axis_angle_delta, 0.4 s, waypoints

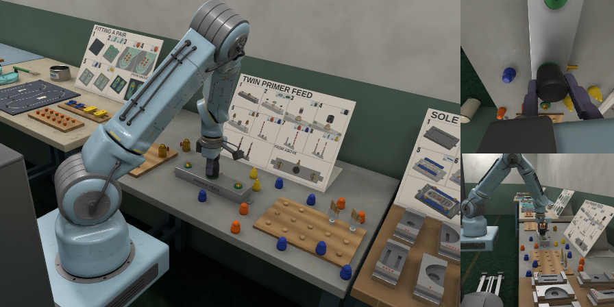R 483 -7 68, 0 0 -100, 98 21 0, 40. Base. Camera -341 -562 662, 76 45 -47, 54 -84 7

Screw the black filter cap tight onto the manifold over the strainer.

position: 0.0 0.7 -0.2; rotation: 0.00 0.00 -1.00 18.0; gripper: 3.0
